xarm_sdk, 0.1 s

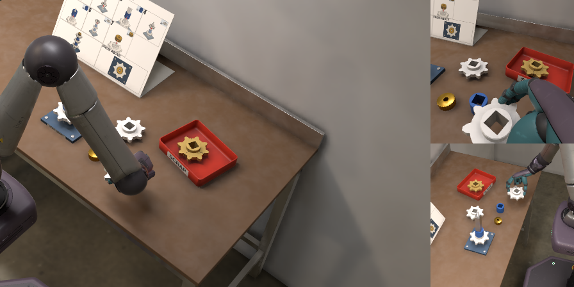R 386 -166 109, 3 52 -86, 100 -6 0, 74, tips 15 0 125, 23 88 125, 7 91 125, -10 42 56, -22 42 51. Camera -409 -765 1320, 63 28 -73, 54 -83 15
arm.set_servo_cartesian([386.5, -166.1, 109.3, -179.8, -31.1, 86.4])
arm.set_gripper_position(656)
arm.move_thumb(15.2, 0.1, 124.5)
arm.move_index(23.2, 87.5, 125.3)
arm.move_middle(6.9, 90.8, 125.3)
arm.move_ring(-10.0, 42.3, 56.2)
arm.move_little(-21.9, 42.0, 50.9)

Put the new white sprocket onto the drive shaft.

arm.set_servo_cartesian([400.2, -132.8, 146.8, -179.7, -31.1, 89.3])
arm.set_gripper_position(526)
arm.move_thumb(15.8, 21.5, 125.0)
arm.move_index(23.3, 77.6, 125.2)
arm.move_middle(5.8, 78.3, 123.3)
arm.move_ring(-10.5, 41.7, 56.8)
arm.move_little(-21.2, 41.2, 51.4)
